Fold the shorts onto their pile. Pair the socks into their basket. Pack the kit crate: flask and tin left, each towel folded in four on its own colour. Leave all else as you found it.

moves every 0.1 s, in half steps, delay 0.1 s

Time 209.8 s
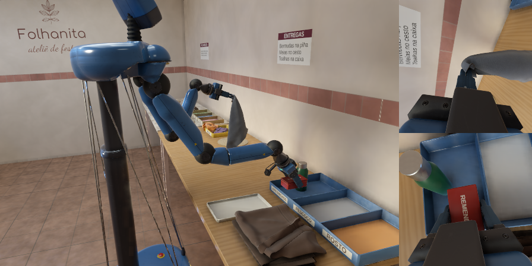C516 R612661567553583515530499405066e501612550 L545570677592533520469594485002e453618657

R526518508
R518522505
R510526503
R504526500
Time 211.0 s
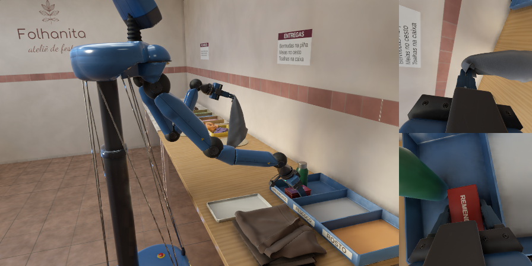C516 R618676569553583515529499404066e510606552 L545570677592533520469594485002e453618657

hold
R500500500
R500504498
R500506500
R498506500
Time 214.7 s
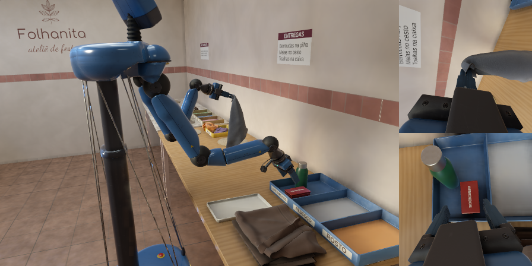C516 R604654568551583522541498409081e496615550 L545570677592533520469594485002e453618657

R451466511500474502500
R451468509500474500500
R453470509502476500500
R459474509502478500500
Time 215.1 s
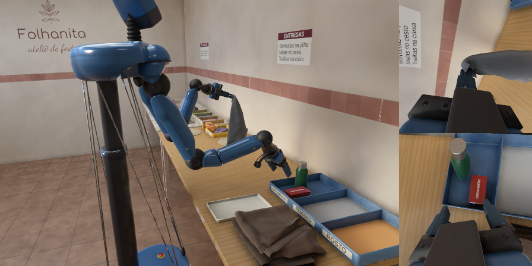C516 R593646570546583531558498418081e490618548 L545570677592533520469594485002e453618657

R465480510500480500500
R478486507500486502500
R490494503
hold
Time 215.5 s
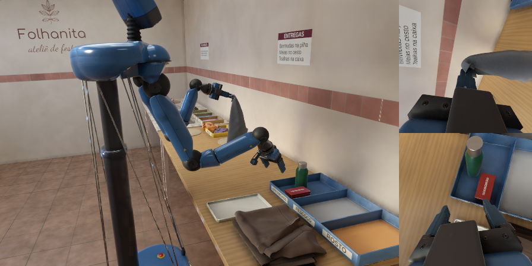C516 R587642572542583536567499426081e487619548 L545570677592533520469594485002e453618657

hold
hold
R494498504500500498500 L500498498494498500500
R488496507502498496503 L500498496490494499500
R481494509504496496500 L500500494486492499500
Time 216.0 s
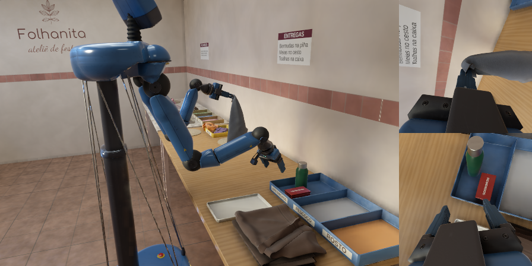C516 R586642573542583537567499426081e486620548 L545570677592534520469593482002e454618656

R479494509504496496497 L500500494484492497500
R477494511504496496500 L500500494480492497500
R475492512506494496493 L502500494478492499500
R471490516506494496500 L502500496476490498500
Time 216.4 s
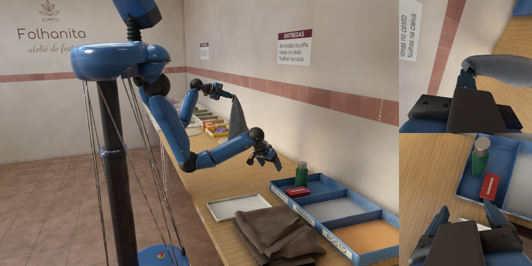C516 R582641575543581540569499428078e482621548 L545570676591535521472591470002e454618656

R471490516506494496500 L500502494474488498500
R469488520506494494500 L501502492474488496500
R465488520506494494500 L501500492472488496500
R463490520506492494500 L499500492470488498500
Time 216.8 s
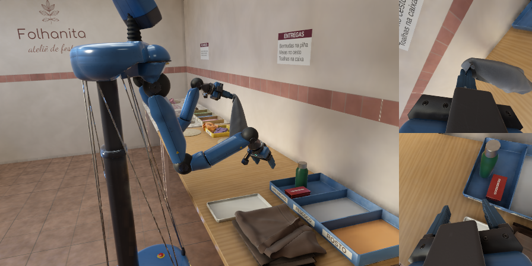C516 R575639578544577546573500431077e476623548 L546570674590537522477584451002e456617655

R465490520506492494497 L499500492470486498500
R467490520506492494507 L501500492470486496500
R467490522508492495500 L501502492468486496500
R464490524508492493500 L501502492468486498500
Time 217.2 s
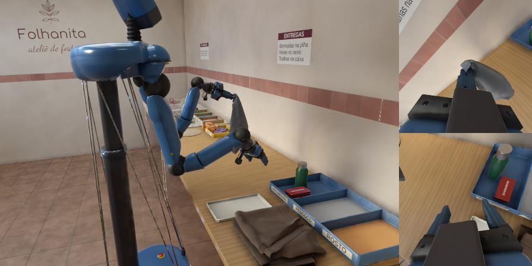C516 R567636583544573552576500436077e468624547 L546570672589540522485571431002e458617655

R464490524508492493505 L501500492468486498500
R465490522508494495500 L501500490468486496500
R467492522506494494500 L503500490470486496500
R471492522506492494500 L503500492470486498500
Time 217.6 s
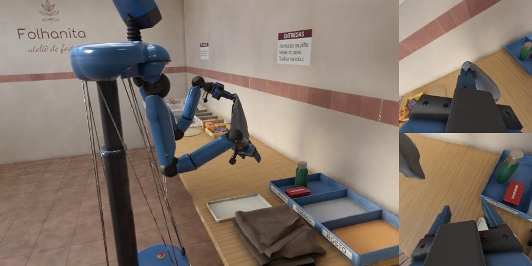C516 R560634588545567559580500440072e460625547 L546571670587544521495552414002e460616654

R475492520506492494500 L501500492470486498500
R475492520506494494500 L501500492472488496500
R475494522508494495497 L501498492472488496500
R477494523508494497500 L500496494472488496500
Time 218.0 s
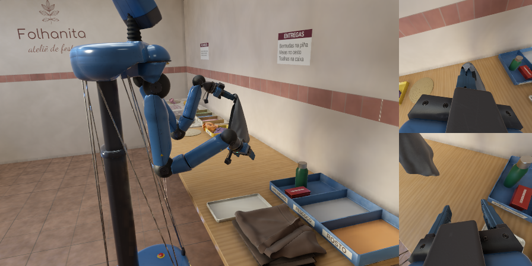C516 R553632593545562565583499444069e453626547 L547571668586547520507529404002e462615653

R477494523508494497500 L500498494474486494500
R476494525508496495500 L498500494472486494500
R476494525508496495500 L499500492472484494500
R476492527508494497500 L499498492472484494500
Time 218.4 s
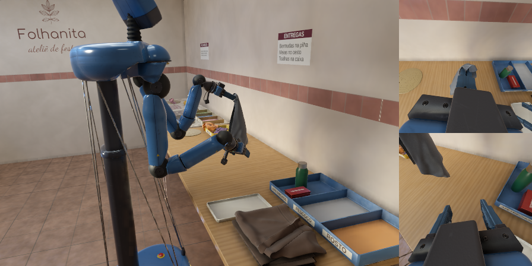C516 R548631598544557570585499447069e449625546 L547570666586547519516510402002e462614653

R476492527508494497503 L501500492470484494500
R476494529508494495500 L501500492470484492500
R476496529510496495497 L501500492470484492500
R476494529510496495500 L499498492470484494500
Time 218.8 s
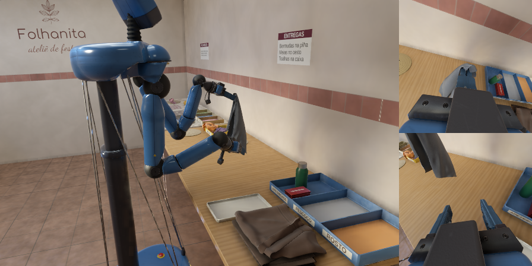C516 R543630604543551575587499451069e444625545 L547570664586547520529487405002e462614652

R476494531508494495493 L498498494470484494500
R478494529508494497500 L498500494470484494500
R478496527508496497500 L501500492472484494500
R478498525508496497500 L501500492472484494500
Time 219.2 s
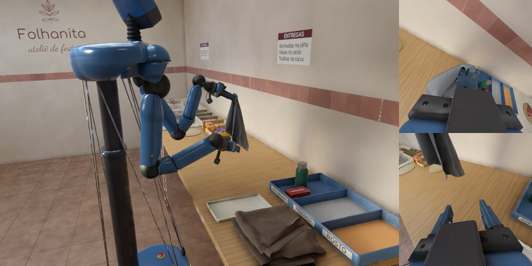C516 R538629610542544580589499454064e440624543 L547570663586548519539465415002e463614651

R481496523508496495500 L499498490472486494500
R481494523508496495500 L497498492474486494500
R483496523508496497503 L498498494476486494500
R483496521508496497500 L498500496478488495500
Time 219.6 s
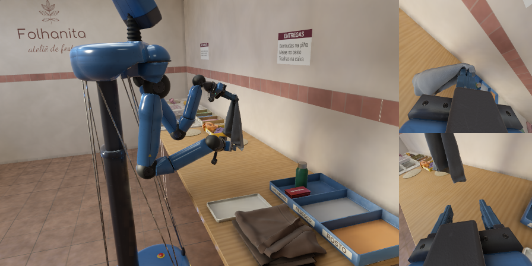C516 R533628616541538583590499456064e436624541 L547570661586548519546447429002e463614650

R485496519506496496496 L500500496478490495500
R487496519504496498500 L500498496480490495500
R487496515504496498500 L500498496484490497500
R489498513504498498500 L500498494486492497500
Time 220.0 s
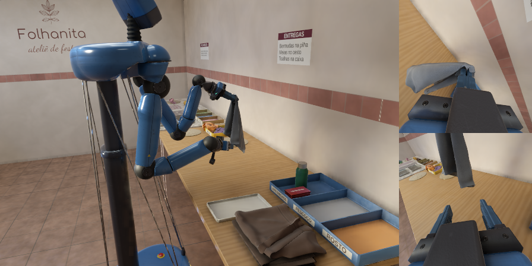C516 R530627620539533586591499459067e435623539 L547569660586548519549434443002e462615650

R491500509504498498500 L500500496488494497500
R496498506
hold
hold
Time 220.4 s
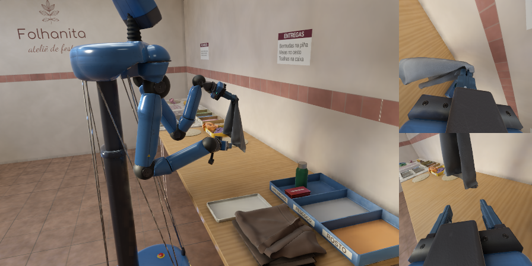C516 R528627622538530587592499460067e435623538 L547569659586548519551429451002e463614649

R500500500
hold
hold
hold
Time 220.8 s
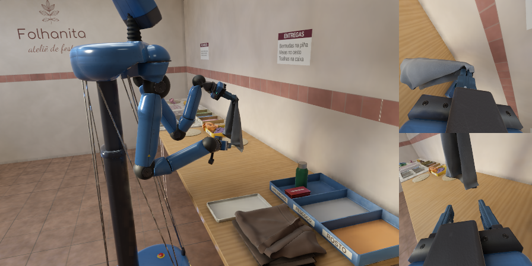C516 R528627623538530587592499460060e435623538 L547569659586548519551429451002e463614649

hold
hold
hold
hold
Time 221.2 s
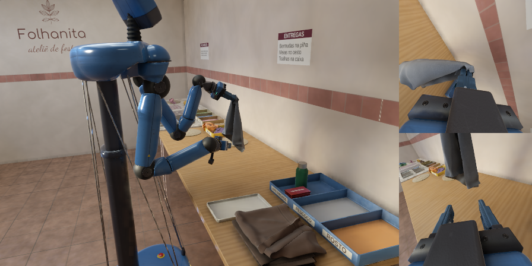C516 R528627623538530587592499460060e435623538 L547569659586548519551429451002e463614649

hold
hold
hold
hold
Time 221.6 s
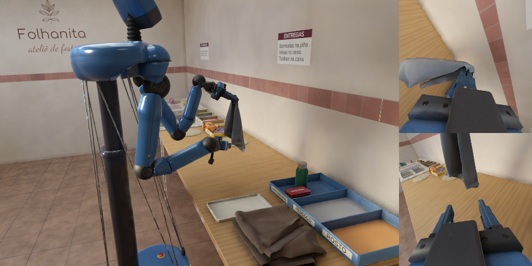C516 R528627623538530587592499460060e435623538 L547569659586548519551429451002e463614649

hold
hold
hold
hold
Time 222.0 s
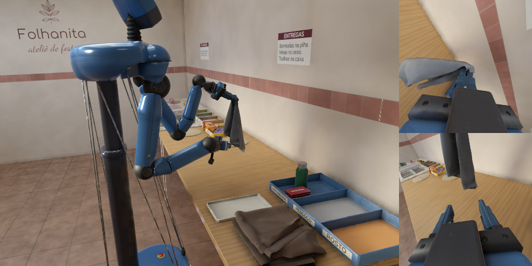C516 R528627623538530587592499460060e435623538 L547569659586548519551429451002e463614649

hold
hold
hold
hold
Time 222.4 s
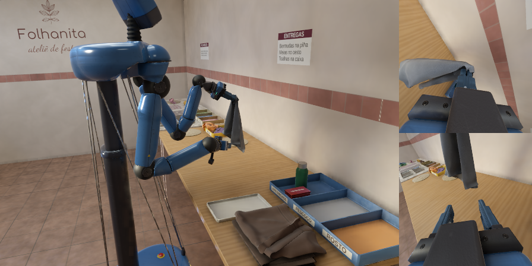C516 R528627623538530587592499460060e435623538 L547569659586548519551429451002e463614649

hold
hold
hold
hold
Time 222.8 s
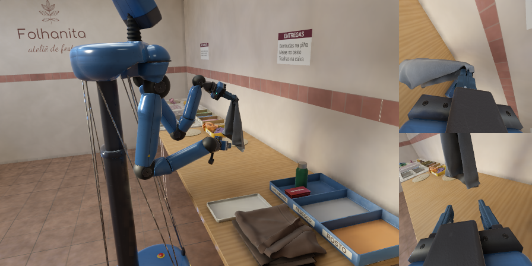C516 R528627623538530587592499460060e435623538 L547569659586548519551429451002e463614649

hold
hold
hold
hold
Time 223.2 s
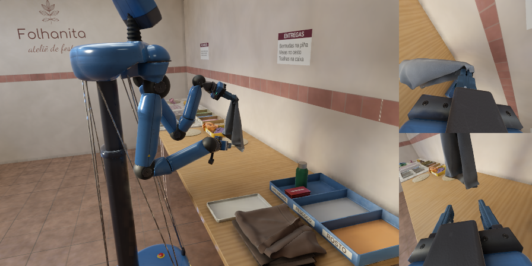C516 R528627623538530587592499460060e435623538 L547569659586548519551429451002e463614649

hold
hold
hold
hold
